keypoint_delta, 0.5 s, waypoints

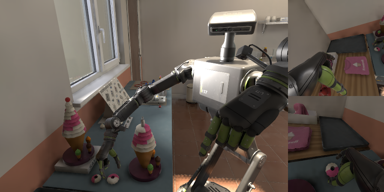R -175 601 623, 32 90 -30, -67 -1 -74, 46, tips 15 5 125, 15 89 126, 6 44 74, -10 40 66, -21 39 59. L 166 232 308, -7 98 16, 92 0 40, 72, tips 15 12 123, 15 -106 124, 7 -43 74, -10 -40 66, -22 -40 59. Base. Camera 648, -1 35 94, 100 4 0

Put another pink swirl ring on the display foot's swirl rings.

R503536494502500504495500497t500499500i500500499m500500501r500500500l500500501 L500500500496500498504500502t500500500i500499500m500500500r500500500l500500500 B500500500
